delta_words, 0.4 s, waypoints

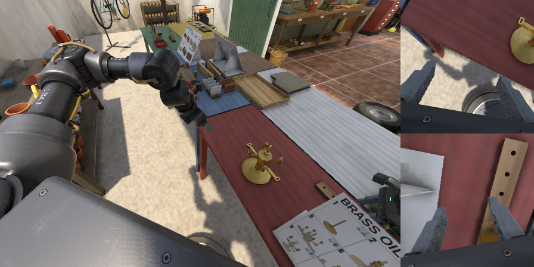R 562 566 142, -15 98 14, 66 0 75, 57. L 7 439 448, 38 87 30, 62 0 -79, 84. Base. Camera 712, 0 75 66, 100 0 0

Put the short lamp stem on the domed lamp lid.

R right 44 down 21 near 103 tipnear 1 cw 16 tipright 1 L right 0 B500500500
